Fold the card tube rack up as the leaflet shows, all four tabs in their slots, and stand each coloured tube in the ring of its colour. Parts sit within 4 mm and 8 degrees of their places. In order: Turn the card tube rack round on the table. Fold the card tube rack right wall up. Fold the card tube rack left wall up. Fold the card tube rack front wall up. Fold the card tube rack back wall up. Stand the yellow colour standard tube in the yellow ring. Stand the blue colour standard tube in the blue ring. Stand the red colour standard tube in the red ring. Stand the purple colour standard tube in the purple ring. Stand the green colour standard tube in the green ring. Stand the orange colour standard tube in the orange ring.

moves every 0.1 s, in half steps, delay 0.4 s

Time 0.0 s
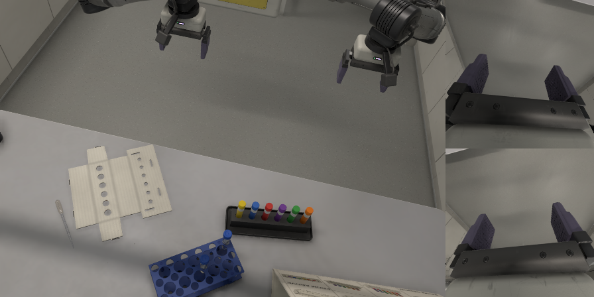C553 R487653443500600500402500521094e426642484 L595649420500600500402500521094e647639472

hold
B500499496
B500495487
B500490474
B500484461
B501480449
B502476440
B503473432
B505471427
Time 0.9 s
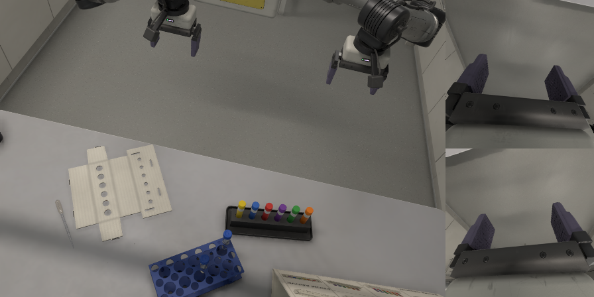C553 R479653446500600500404500526094e421642488 L585649417500600500404500526094e642639468

B506471425
B508471424
B510472426
B510474431
B510478438
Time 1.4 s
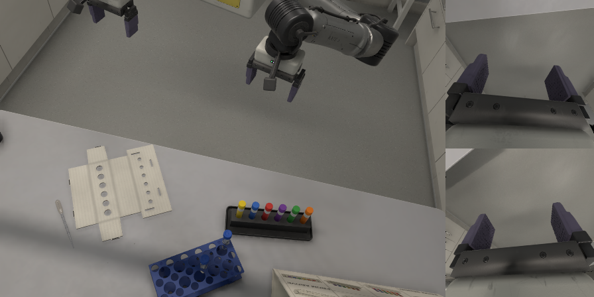C553 R437653464500600500413500549094e394642518 L534649410500600500413500549094e604639447

B510482446
B508486457
B506490469
B504495482
hold
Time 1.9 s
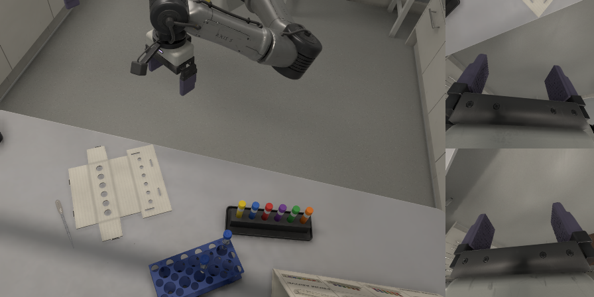C553 R399653491500600500428500570094e370642555 L478649414500600500428500570094e554639431

hold
hold
hold
hold
hold
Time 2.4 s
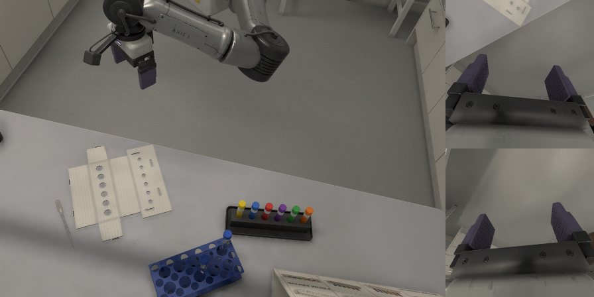C553 R388653500500600500434500575094e364642569 L461649417500600500434500575094e534639427

hold
hold
hold
R508514490493502495460e498502506 L497510501500510500500e502494501
R520534476484504491460e495504513 L496524500500522500500e510492502
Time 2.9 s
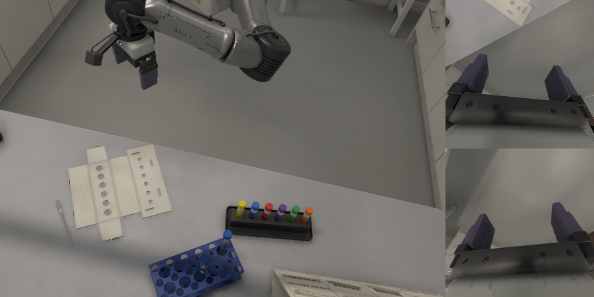C553 R389653500500600500434500575094e364642569 L462649417500600500434500575094e535639427

R537558461474506485460e491512518 L497542501500536500500e516494502
R551574447463508479500e490542513 L497558503500548500500e519508501
R563588439455510473460e495590507 L494572504500562500500e513524499
R571594436449512471460e501620503 L490582504500572500500e508530497
R575596431447512470460 L491590505500578500500
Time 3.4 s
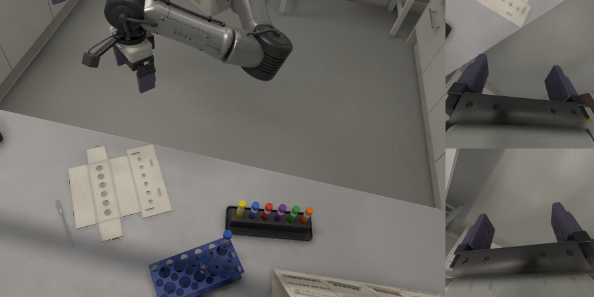C553 R392658496504600492436509576093e363642570 L461653417500600500443500582094e535638428

R576596429447512470463 L494592504500578500500
R575596431447512470500 L494592504500578500500
R572596434447512470500 L492590503500578500500
R568598432445512470500 L490590504500580500500
R564598431447512470500 L489590506500578500500
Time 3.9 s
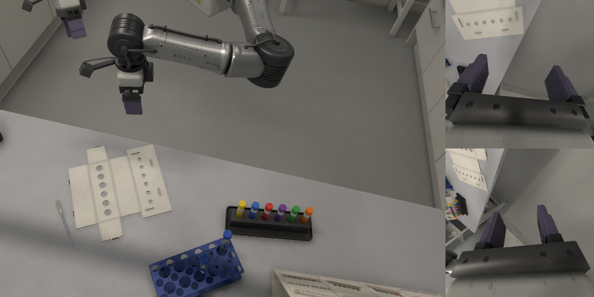C553 R409682479524584451451554568048e363665572 L459674418500600500503500600094e538643427

R566598432447512470500 L491592507499576502500
R567594434446512472500 L491592505499572502500
R562586443452512474500 L494586504500560500500
R550572451459512477500 L494576504500546500500
R534554464470508484500 L492560503500532500500
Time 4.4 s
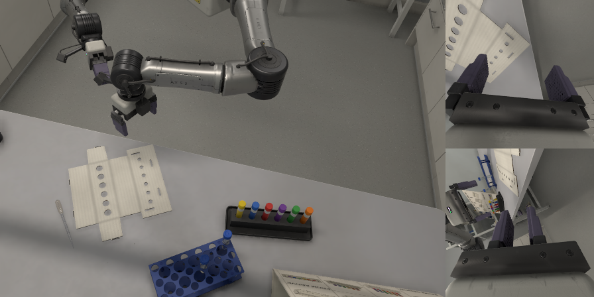C553 R427708460535543417477590537025e378701573 L456699419500600500569500572094e538653427

R522536477480506490500 L494538500500520500500
R509518488 L496518499
R503508497 L500506500499502502500
R502502501498500499500 L500500500
R500500500
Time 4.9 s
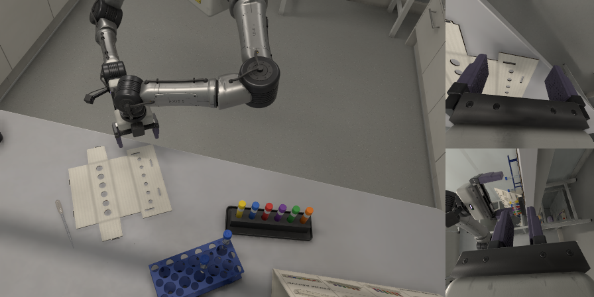C553 R441726447532503405498600503025e404724571 L455719420500600500594500534094e535662427

hold
hold
hold
L502512501
L504524501
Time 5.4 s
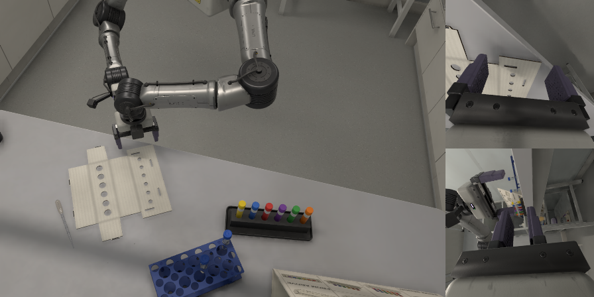C553 R442728447531500405500600500025e407726570 L455721420500600500595500532094e535663427

L504532501501498498500
L502532501
L500528500
L501520498500500500476
Le498496499
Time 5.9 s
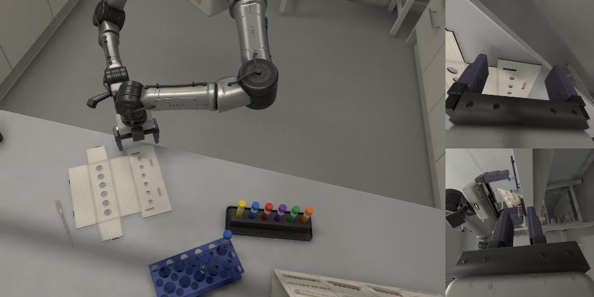C553 R442728447531500405500600500025e407726570 L455724420500600500595500532094e535664428

L500504500
hold
hold
hold
L502500501
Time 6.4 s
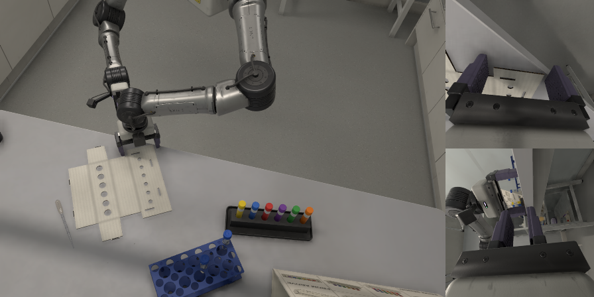C553 R442728447531500405500600500025e407726570 L455729420500600500594500533092e535666428

L501492503
L498486506500494500500
L483488510500482500500
L466494515500468500500
L451498519498456499500
L444502523498450499500
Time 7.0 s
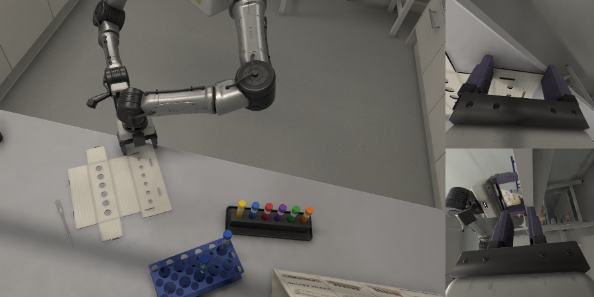C553 R442728447531500405500600500025e407726570 L455729420500600501594499533079e535665428

L442502520499448502500
L445502513499448502500
L450500508500446500500
L449500503500446500500e448504505
L452500496500448500500e455500506
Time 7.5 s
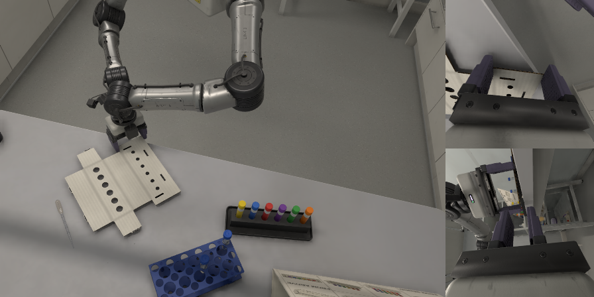C553 R442728447531500405500600500025e407726570 L446727425501600500579499561079e526667428

L456500491499448502500e457502506
L460500486497446501500
L464500483498446499500
L468500479500446500500
L474500474500448500500
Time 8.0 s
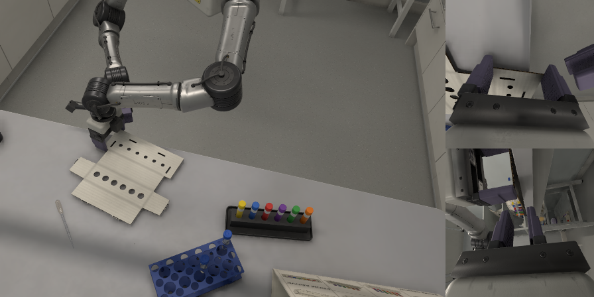C553 R442728447531500405500600500025e407726570 L432728426500600500540499592079e512669429

L481500473500454500500
L485500477500460500500
L493506486498474499500
L498514495498488499500
hold
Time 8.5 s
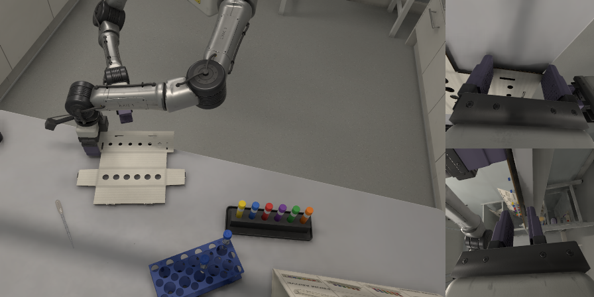C553 R442728447531500405500600500025e407726570 L422728421500600500490500599079e502670431

L500504500
hold
hold
R505504483502500501495
R510506465
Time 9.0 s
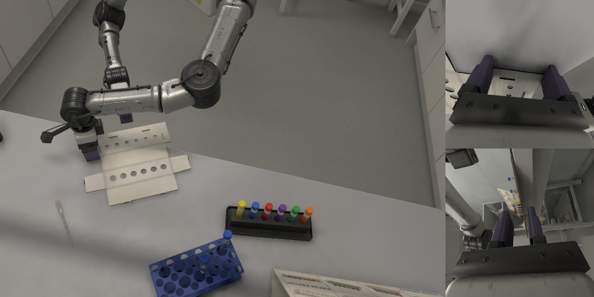C553 R442728447531500405500600500025e407726570 L420729418500600500469500595079e500671432

R517504451
R519504447500498500490
R515504457
R509502471
R504502489
hold
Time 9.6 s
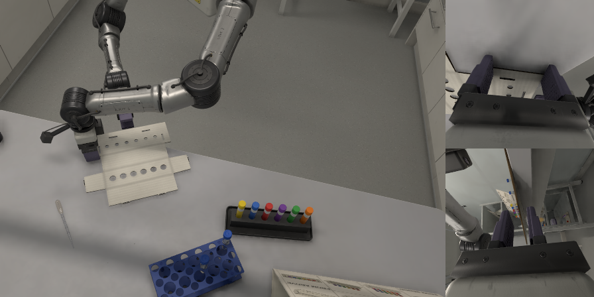C553 R444729440531500405500600500025e409723563 L420729418500600500469500595079e500672432

hold
R500500500500500500485
hold
hold
hold
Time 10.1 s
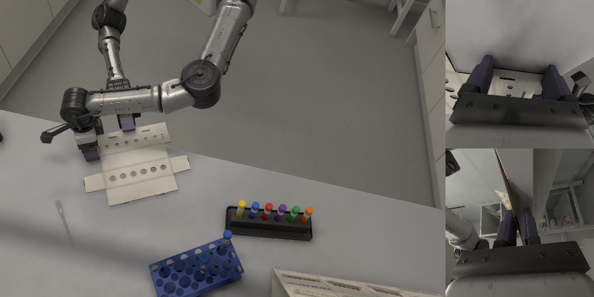C553 R446729433531501405500600500015e411719556 L420729418500600500469500595079e500672432

hold
hold
hold
hold
L501502503500500500514
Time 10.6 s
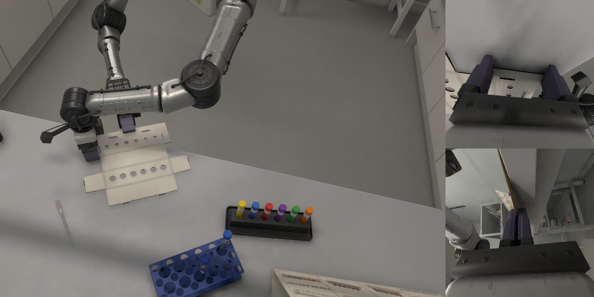C553 R446729433532500405500600500002e411718555 L420729418500600500469500595079e500672432

L501502503500500500511
hold
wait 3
L500494500
L500480500
L504470484500500500482
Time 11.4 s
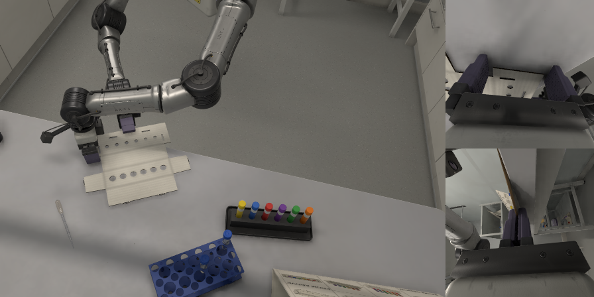C553 R446729433532500405500600500002e411719555 L420729418500600500469500595090e500672432

L511474457
L518484432e500484496
L522494418e494486498
R499504502 L523498410e490492503
R499500502503502499500 L523498410e479496504
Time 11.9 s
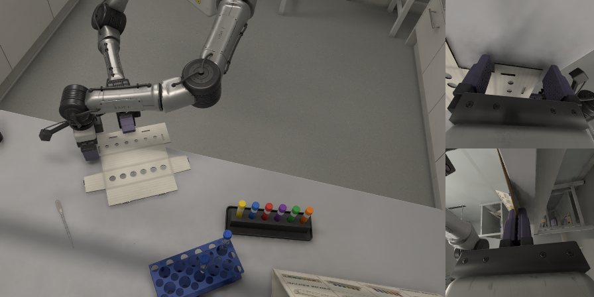C553 R446729433532500405500600500002e411718555 L420726417500600500469500595081e500670432

R499496504 L520502424e476494506
R499494502 L514512448
R497494501 L507522473
L500528489
R500498500 L499522497
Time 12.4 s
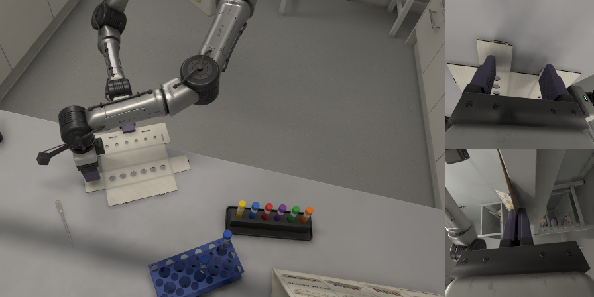C553 R446729433531500405500600500002e411719556 L426723395500600500469500595072e498667432

L500512500
L500502500
hold
L500498500500500500473
L500500500
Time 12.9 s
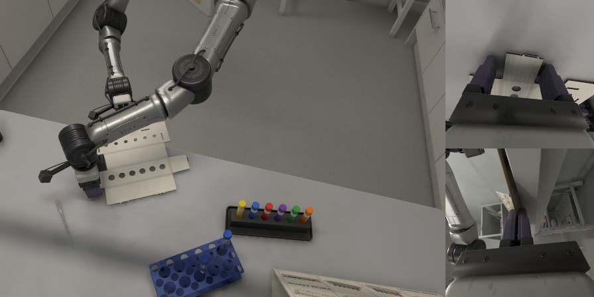C553 R446728433531501405500600501002e411720556 L428728388500600500469500595072e494669434

hold
hold
hold
hold
hold
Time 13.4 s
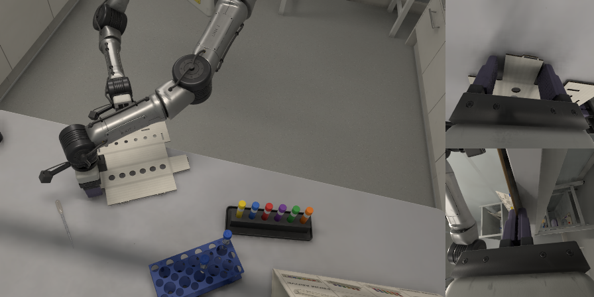C553 R446728433531501405500600501002e411720556 L428729388500600500469500595062e494669434

hold
R499498504504500501500 L501492498490500498490
R499494504509500504500 L501484496481500494500
R499492502517500507500 L501474498468500489500
R500490500525500508500 L499466502458500487500
R501486498531500508500e497488490 L498460506448500484500
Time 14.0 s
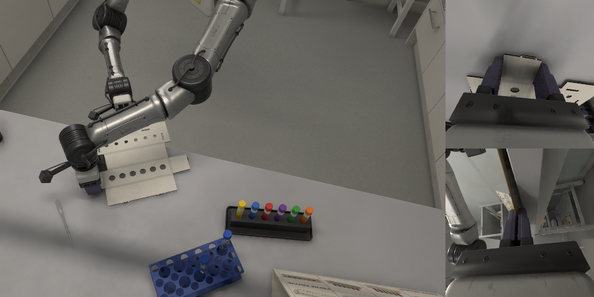C553 R446727433531501405500600501002e411719556 L428729388500600500469500595052e494669434

R503484499533500509500e490476481 L498456510443500482500
R501482496535498510500e486468471 L493456517439500480500
R500482494537498510500e484462464 L491460522442500479500
R503482493535498510500 L490464526447500481500
R504486491529498509500 L492468525453500483500
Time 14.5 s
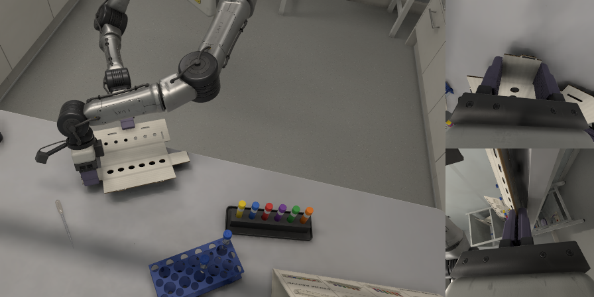C553 R446724433529521407493598520002e412720556 L428721389512592463472539588052e498664431

R504492491521498506500 L496478520465500486500
R503494493516498504500 L499488514478500491500
L499494508489500496500
R501500498
hold
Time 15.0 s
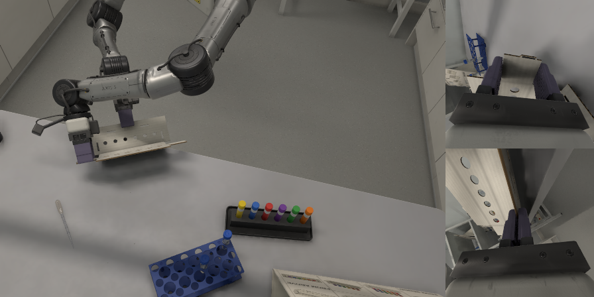C553 R446719431526549417485587547002e410711548 L425711395524560423481580557052e493659433

hold
L500500500501500498500
hold
hold
L499500502501500498519
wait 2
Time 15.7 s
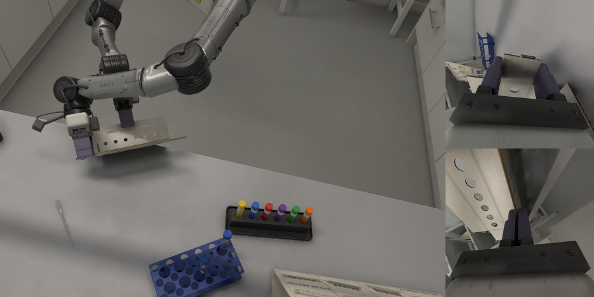C553 R447719431526553419484585550002e409708545 L425710396526553419483585550052e491659433

hold
hold
hold
R500500500498500499500 L500500500500500500460
R499504502491500496500 L496494509499498502460
R496512505483500495500 L493488519502494505460
